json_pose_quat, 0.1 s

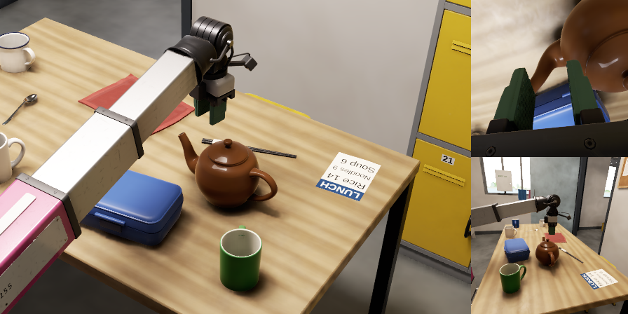R -77 871 166, 0 0 -100, 98 -19 0, 34. Camera 706 -290 1115, -42 68 -61, 84 55 4
{"arm": {"position": [-0.077, 0.871, 0.166], "rotation": [0.000, -0.772, -0.635, 0.000], "gripper": 0.034}}

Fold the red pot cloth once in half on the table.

{"arm": {"position": [-0.121, 0.896, 0.160], "rotation": [0.000, -0.768, -0.641, 0.000]}}
